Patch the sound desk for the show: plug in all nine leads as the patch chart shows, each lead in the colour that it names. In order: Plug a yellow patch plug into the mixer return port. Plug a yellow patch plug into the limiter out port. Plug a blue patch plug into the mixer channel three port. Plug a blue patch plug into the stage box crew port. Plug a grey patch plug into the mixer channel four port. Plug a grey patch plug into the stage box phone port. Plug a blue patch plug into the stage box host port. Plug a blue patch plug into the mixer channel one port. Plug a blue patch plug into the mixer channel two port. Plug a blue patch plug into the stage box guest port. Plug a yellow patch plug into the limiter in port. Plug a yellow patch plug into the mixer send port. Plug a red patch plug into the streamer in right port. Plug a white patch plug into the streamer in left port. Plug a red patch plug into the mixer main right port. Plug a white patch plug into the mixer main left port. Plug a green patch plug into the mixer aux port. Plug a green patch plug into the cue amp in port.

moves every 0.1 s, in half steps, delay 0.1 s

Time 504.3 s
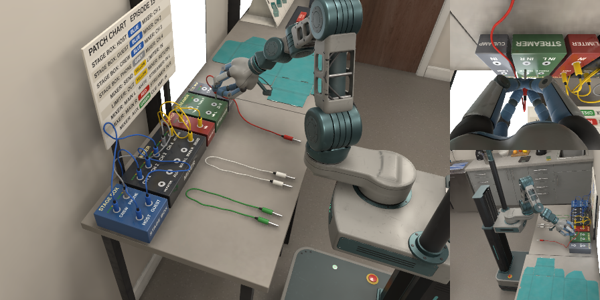C543 R499696534434570526428450451010t500490657i509500657m500519656r482500656e565603472

hold
hold
hold
hold
hold
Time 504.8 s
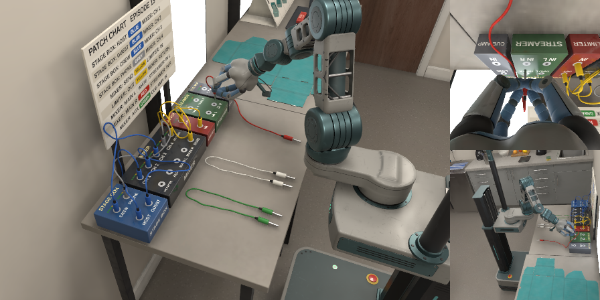C543 R499696534433570526429450451010t500490657i509500657m500519656r482500656e565603472

hold
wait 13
R498504499
R498508499
R496512498
R496512498502500501500
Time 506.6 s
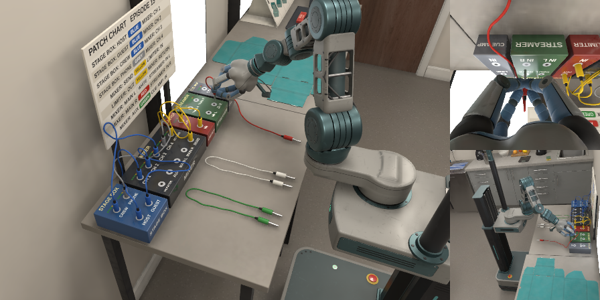C543 R499697534433570526428450451010t500490657i509500657m500519656r482500656e565603473

R497510496
R499506497
R498504499
hold
R500500500
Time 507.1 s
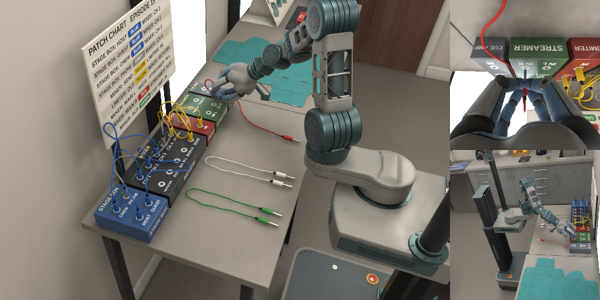C543 R498700534433569527429450451010t500490657i509500657m500519656r482500656e564604474

hold
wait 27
R500502500
R499504497
R499506497
R500506500
